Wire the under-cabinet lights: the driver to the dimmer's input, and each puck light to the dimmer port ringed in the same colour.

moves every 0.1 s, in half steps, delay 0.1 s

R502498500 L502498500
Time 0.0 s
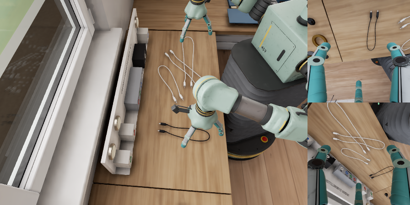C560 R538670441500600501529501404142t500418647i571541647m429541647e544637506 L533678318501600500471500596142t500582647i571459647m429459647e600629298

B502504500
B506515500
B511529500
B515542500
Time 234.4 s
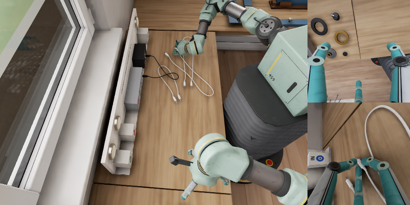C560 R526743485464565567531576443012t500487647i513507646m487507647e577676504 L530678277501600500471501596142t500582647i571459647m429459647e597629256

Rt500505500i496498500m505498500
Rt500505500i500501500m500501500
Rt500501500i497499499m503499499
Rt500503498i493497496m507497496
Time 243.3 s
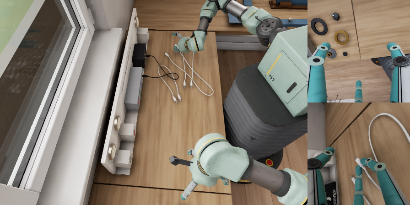C560 R526737486464565567531576443050t500427647i512507649m488507648e578673505 L530678277501600500471501596142t500582647i571459647m429459647e597629256

R490480510500482502500
R484476516502474502500
R478472522502466502500
R474470528502460502500
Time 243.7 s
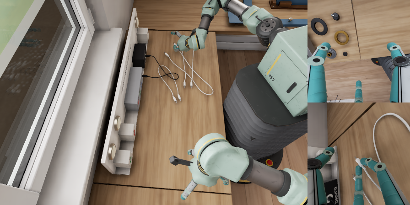C560 R524735487458565564535576445050t500427647i512507649m488507648e581670507 L530678277501600500471501596142t500582647i571459647m429459647e597629256

R472470532502456502500
R470472534502456502500
R468478536502454502500
R466482538502454504500
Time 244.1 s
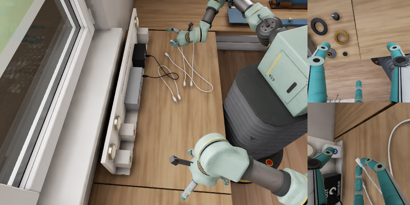C560 R519731491445564554545577455050t500427647i512507649m488507648e591663511 L530678277501600500471501596142t500582647i571459647m429459647e597629256

R464488540502454504500
R462490538500454504500
R460492536500454502500
R460492536500454502500
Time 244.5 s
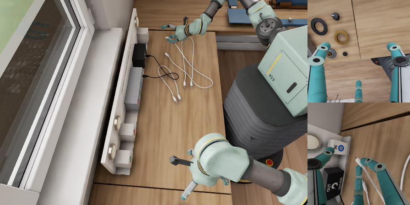C560 R513730497433563539554578468050t500427647i512507649m488507648e599656514 L530678277501600500471501596142t500582647i571459647m429459647e597629256

R460494534502454502500
R460498536502456504500
R458502530502460504500
R458504528500466504500
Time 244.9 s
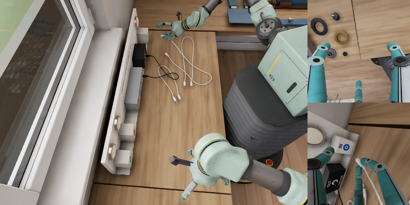C560 R505729503424562520560579484050t500427647i512507649m488507648e603652514 L530678277501600500471500596142t500582647i571459647m429459647e597629256

R458504520500476502500
R462504514
R470504506
R480502504
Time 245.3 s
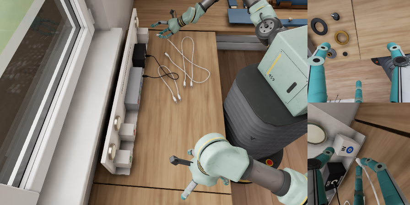C560 R498731506421561510560579492050t500427647i512507649m488507648e600654514 L530678277501600500471501596142t500582647i571459647m429459647e597629256

hold
R496498500
hold
hold
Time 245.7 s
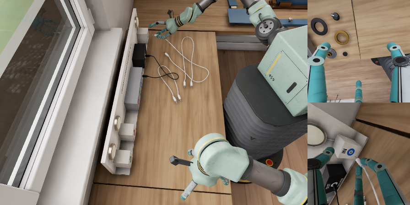C560 R496731507421561510560579492050t500427647i512507649m488507648e599654514 L530678277501600500471501596142t500582647i571459647m429459647e597629256

hold
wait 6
R490496498500498498500
R476498498
R470498498
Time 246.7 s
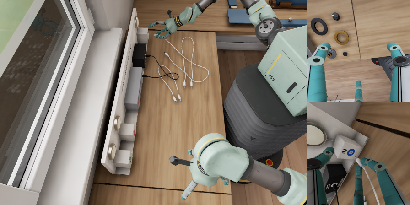C560 R496731507421561510561579492050t500427647i512507649m488507648e599655514 L530678277501600500471501596142t500582647i571459647m429459647e597629256

R472500498500498500500
R482498498
hold
R498496500
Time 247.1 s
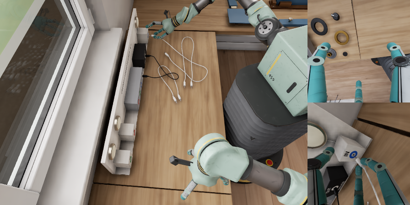C560 R491732507422562509561579493050t500427647i512507649m488507648e595657513 L530678277501600500471501596142t500582647i571459647m429459647e597629256

hold
hold
hold
hold
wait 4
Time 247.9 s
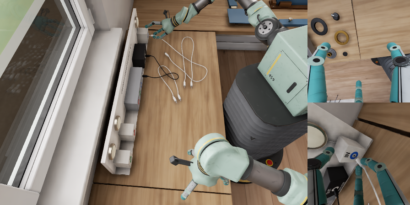C560 R490732507422561509561579493050t500427647i512507649m488507648e595657513 L530678277501600500471501596142t500582647i571459647m429459647e597629256

hold
R500496500500496496500
R498496500500494494500
R496496502
R492496502
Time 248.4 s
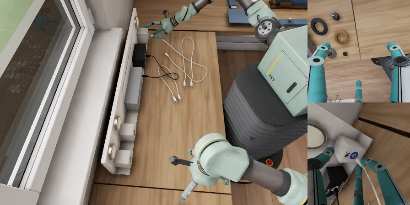C560 R490732507423563507563578494050t500427647i512507649m488507648e595657513 L530678277501600500471501596142t500582647i571459647m429459647e597629256

R492496500
R492496500
R492496500
R492496500
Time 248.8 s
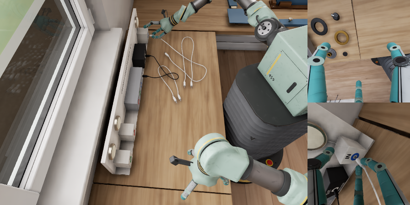C560 R488732507423564507564577495051t500427647i511507649m488507648e594657512 L530678277501600500471501596142t500582647i571459647m429459647e597629256

R490496500
R490496500
R490498500
R492498500i497499500m503499500
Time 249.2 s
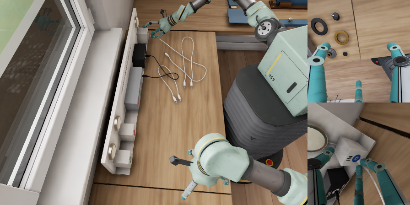C560 R486731507423564507563577495048t500427647i509507648m490507648e592658512 L530678277501600500471501596142t500582647i571459647m429459647e597629256

Rm504499500
Ri497500500
Ri496500500m505498499
hold
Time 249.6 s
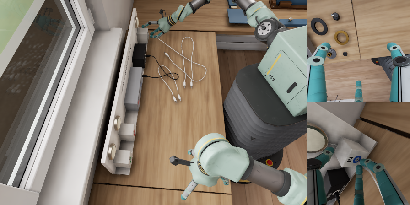C560 R486731507423564507563577495047t500427647i508507649m490507649e592659512 L530678277501600500471500596142t500582647i571459647m429459647e597629256

hold
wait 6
R500496498
R500494498
R500492498
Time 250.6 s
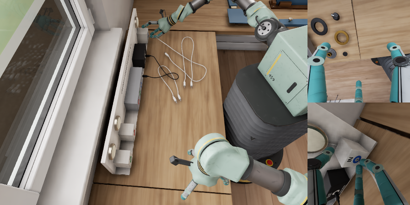C560 R486731507423564507564577495047t500427647i508507650m491507649e592659512 L530678277501600500471501596142t500582647i571459647m429459647e597629256

R502490498
hold
hold
hold
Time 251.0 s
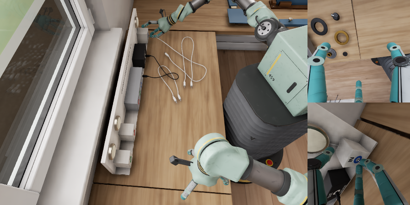C560 R486731507423564507564577495047t500427647i508507650m491507649e592658512 L530678277501600500471501596142t500582647i571459647m429459647e597629256

hold
hold
hold
hold
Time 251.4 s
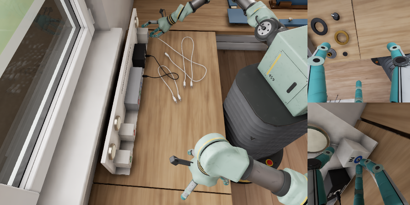C560 R486730507423564507563577495047t500427647i508507650m491506649e592658512 L530678277501600500471501596142t500582647i571459647m429459647e597629256

hold
hold
Ri507504500m493504500
hold
Ri507504500m493504500
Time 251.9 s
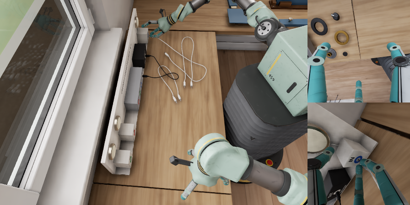C560 R485730507423564507563577495052t500427647i512510650m488508649e592658512 L530678277501600500471501596142t500582647i571459647m429459647e597629256

Ri508503499m493504499
Ri508503499m493503499
Ri506502499m495502499
Ri503500498m497501499
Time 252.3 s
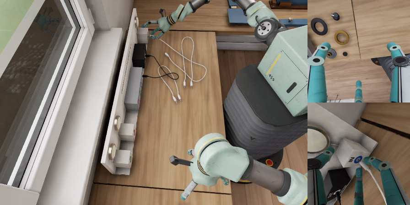C560 R485730507423564507563577495063t500427647i519513649m481512648e592658512 L530678277501600500471501596142t500582647i571459647m429459647e597629256

hold
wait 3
R506502498
R510506498500500502500
R514510498
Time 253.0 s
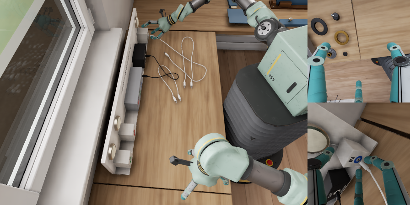C560 R486731507423564507563577495065t500427647i521512647m479512647e592658512 L530678277501600500471501596142t500582647i571459647m429459647e597629256

R516510498500498502500
R516512498
R516510498
R512506498500500502500
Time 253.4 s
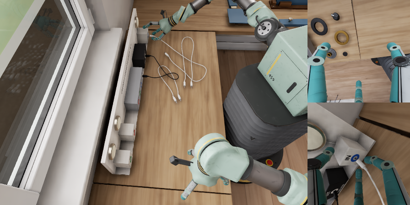C560 R487733507423563506563578495065t500427647i521512647m479512647e593658512 L530678277501600500471501596142t500582647i571459647m429459647e597629256

hold
hold
R504498498
hold
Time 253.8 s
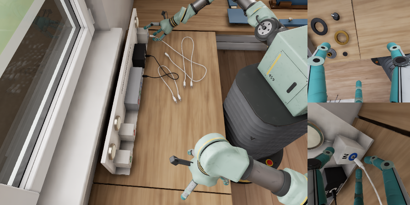C560 R488734507422563506562578495065t500427647i521512647m479512647e593658512 L530678277501600500471501596142t500582647i571459647m429459647e597629256

hold
Ri492495500m508495500
Ri493496501m507496501
Ri492496500m507496501
Ri490495498m509495499
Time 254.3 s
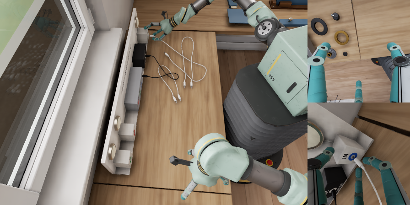C560 R489734507422562506562578495056t500427647i515509648m485509648e593658512 L530678277501600500471501596142t500582647i571459647m429459647e597629256

Ri491495498m509494498
Ri490494497m511493496
Ri488494495m512493495
Rm512495495
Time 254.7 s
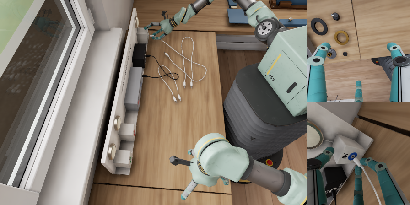C560 R489734507422563506562578495049t500427647i511505648m488505648e593658512 L530678277501600500471501596142t500582647i571459647m429459647e597629256

Rm512497495
Ri488498495
hold
hold
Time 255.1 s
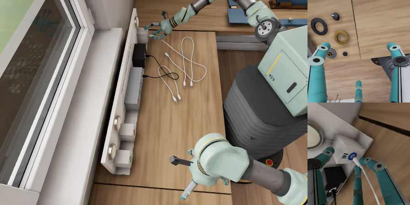C560 R489734507422563506562578495048t500427647i511504648m488504648e593658512 L530678277501600500471501596142t500582647i571459647m429459647e597629256

R500494500
R498492500
R496492500
R494492500
R494494500
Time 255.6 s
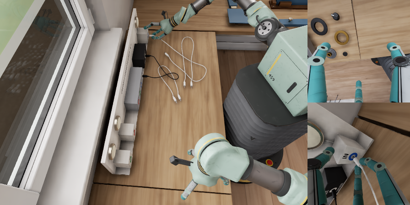C560 R489734507422563506562578495048t500427647i511504648m488504648e593658512 L530678277501600500471501596142t500582647i571459647m429459647e597629256

R492494500
hold
hold
hold
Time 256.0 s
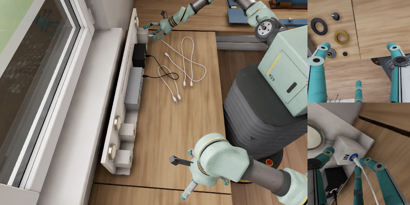C560 R488733507422563506563578495049t500427647i511504648m488505648e593659512 L530678277501600500471501596142t500582647i571459647m429459647e597629256

R498496500
hold
hold
hold
hold
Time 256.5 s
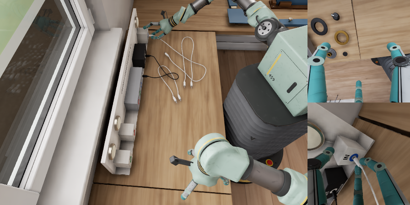C560 R488733507422563506563578495049t500427647i511504648m488505648e593659512 L530678277501600500471501596142t500582647i571459647m429459647e597629256

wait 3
R496496500
R494496500
R492494500
R490494500
R488494500
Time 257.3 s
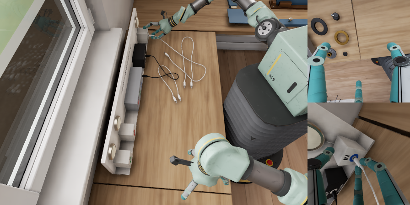C560 R487733507422563506563578495049t500427647i511505648m488506649e592659512 L530678277501600500471500596142t500582647i571459647m429459647e597629256

R488496500
hold
hold
hold
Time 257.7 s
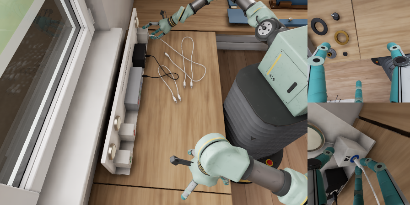C560 R486733508423563506563578495049t500427647i510506648m488506649e592659512 L530678277501600500471501596142t500582647i571459647m429459647e597629256

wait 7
Ri507504500m492505500
Rm493504499
Ri507504499m493504499
Ri506503500
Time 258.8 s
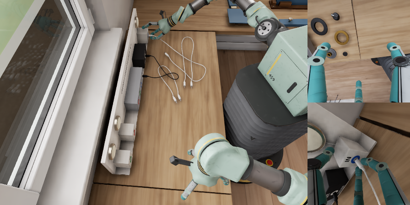C560 R485733507422563506562578495057t500427647i515509648m483509648e591660512 L530678277501600500471501596142t500582647i571459647m429459647e597629256

Ri503502500m499501500
Ri501501500m501500500
Rm501500499
hold
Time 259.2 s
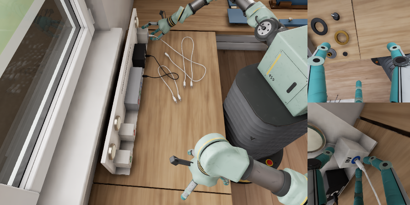C560 R485733508422562506562578495061t500427647i519511647m481511648e591660512 L530678277501600500471501596142t500582647i571459647m429459647e597629256

Ri500500499
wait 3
R508496498
R514496498
R520496498
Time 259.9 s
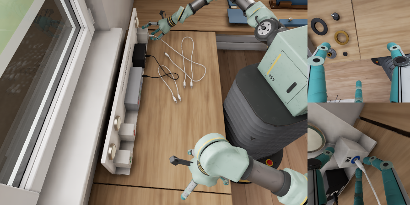C560 R486733508422563506562578495061t500427647i518511646m482511647e592659512 L530678277501600500471501596142t500582647i571459647m429459647e597629256

R522496498
R522498496
R520498496
hold
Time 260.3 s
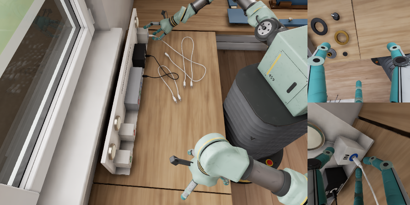C560 R489733507422562506562578495061t500427647i518511646m482511647e593658512 L530678277501600500471501596142t500582647i571459647m429459647e597629256

R510496498
hold
hold
hold
Ri492496500m508495500
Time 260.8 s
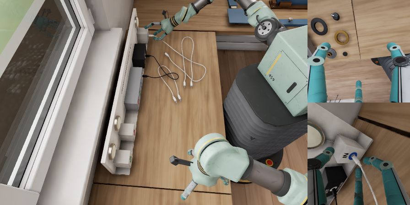C560 R490733507422562506562578495061t500427647i518511646m482511647e594657512 L530678277501600500471501596142t500582647i571459647m429459647e597629256

hold
Ri492495499m509495499
Ri490494497m510495497
hold
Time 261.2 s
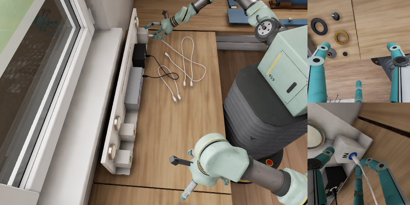C560 R490733507422563506562578495048t500427647i510506646m490506647e594657512 L530678277501600500471501596142t500582647i571459647m429459647e597629256

Ri491495497m511494495
Ri489495496m513493494
Ri487495494m514494492
Ri485495492m516494490
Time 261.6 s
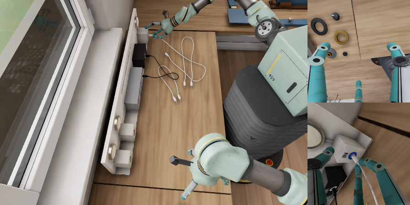C560 R490733507422563506562578495045t500427647i509503647m491503647e594657512 L530678277501600500471501596142t500582647i571459647m429459647e597629256

Ri483496490m517496490
Ri482498490m518497490
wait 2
R498496500
R496496500
R492496500
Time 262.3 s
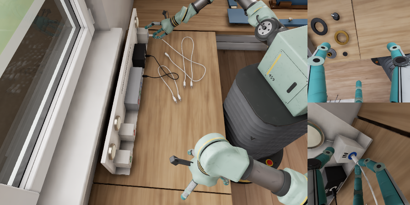C560 R490733507422563506563578495044t500427647i508503646m491503646e594657512 L530678277501600500471501596142t500582647i571459647m429459647e597629256

R490496498
R488496498
R488496498
hold
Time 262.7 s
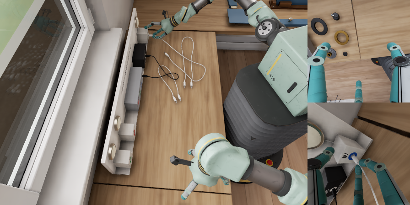C560 R489733507423563506563578495045t500427647i508505646m491505646e594658512 L530678277501600500471500596142t500582647i571459647m429459647e597629256

hold
Ri493495496m509495495
Ri490492494m513492493
Ri487491491m514492491
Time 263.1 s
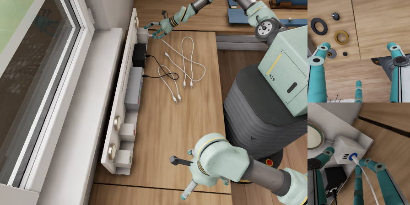C560 R489733507423563506563578495045t500427647i508504646m491505646e593658512 L530678277501600500471501596142t500582647i571459647m429459647e597629256

Ri486492491m515493491
Ri484494490m516494490
Ri483496491m517496491
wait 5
R492496498
hold
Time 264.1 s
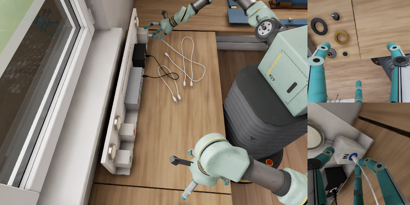C560 R489733507423563506563578495044t500427647i508502645m492503645e593658512 L530678277501600500471501596142t500582647i571459647m429459647e597629256

R490496498
R488496500
hold
hold
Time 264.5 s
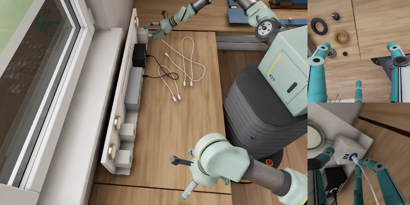C560 R488733507423563506563578495044t500427647i508503645m492503646e593658512 L530678277501600500471500596142t500582647i571459647m429459647e597629256

Ri494498498m506498498
Ri491497497m511496496
Ri487496495m513495495
Ri486495493m514495493
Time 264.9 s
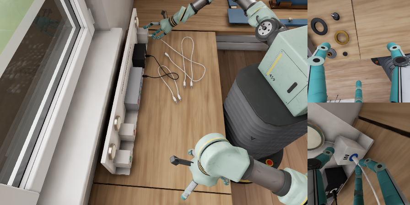C560 R488733507423563506563578495046t500427647i508505646m491505647e593659512 L530678277501600500471500596142t500582647i571459647m429459647e597629256

Ri485494491m515493491
Ri484493491m516493491
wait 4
Ri506504500m494504500
Ri507504500m493504500
R494496498i507504499m493504499
